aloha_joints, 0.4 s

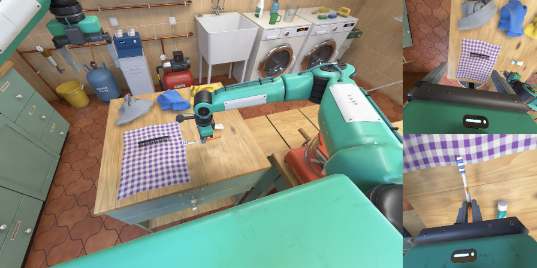R joints 85 38 -104 109 81 -75 -16, 524 -146 865, 0 0 -100, 100 -2 0, 10. L joints 93 25 -66 76 86 -115 50, 673 162 1182, 0 0 -100, 0 -100 0, 110. Torso joints 644. Base. Camera 128 -22 1429, 60 -17 -78, -28 -96 0
[1.631, 0.445, -1.151, 1.320, 1.508, -2.016, 0.872, 1.00, 1.487, 0.664, -1.813, 1.906, 1.406, -1.316, -0.278, 0.09, 0.644, 0.000, 0.000, 0.000]

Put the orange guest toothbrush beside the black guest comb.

[1.623, 0.448, -1.152, 1.329, 1.506, -2.009, 0.875, 1.00, 1.474, 0.466, -1.785, 1.751, 1.435, -1.333, -0.248, 0.07, 0.650, 0.000, 0.000, 0.000]
